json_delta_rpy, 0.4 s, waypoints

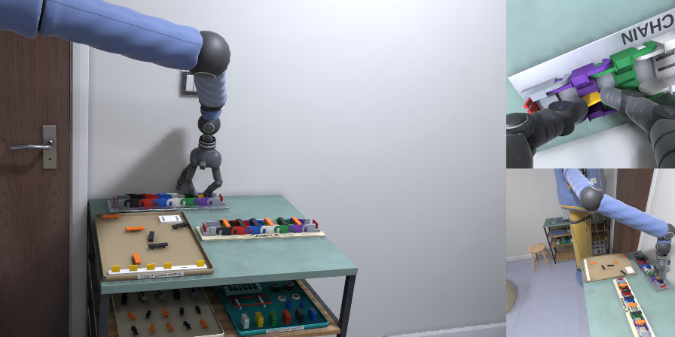R 922 -284 49, 14 12 -98, -42 91 5, 47, tips 0 -14 175, 15 20 179, -15 91 178. Base. Camera -618 -1372 717, 83 48 -29, 52 -85 10

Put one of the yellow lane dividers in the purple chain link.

{"arm": {"position": {"x": 5.9, "y": -3.2, "z": -6.4}, "rotation": {"roll": 5.6, "pitch": 8.7, "yaw": 0.8}, "grip": 0.21, "thumb": {"thumb_x": 0.0, "thumb_y": 7.0, "thumb_z": -2.9}, "index": {"index_x": 0.0, "index_y": -11.6, "index_z": -4.1}, "middle": {"middle_x": 0.0, "middle_y": -0.3, "middle_z": 0.1}}}
